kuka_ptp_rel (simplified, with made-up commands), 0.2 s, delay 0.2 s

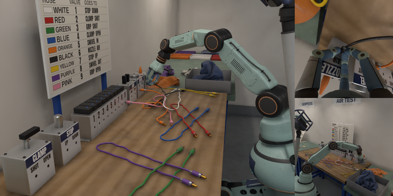R joints 34 33 61 28 54 -138, 629 -319 54, 46 3 -89, -6 100 0, 5, tips 0 -18 146, 8 5 147, -1 4 146. Torso joints 73. Base. Camera 179 1203 461, 28 -91 -30, -96 -29 -1

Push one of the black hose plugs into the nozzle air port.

PTP_REL {A1 0.13, A2 -0.41, A3 0.76, A4 0.22, A5 -0.27, A6 -0.36}
GRIP(16.5)
SET_thumb({thumb_x 0.0, thumb_y -0.8, thumb_z 1.0})
SET_base({forward 0.3, left -0.2, turn_left 0.02})
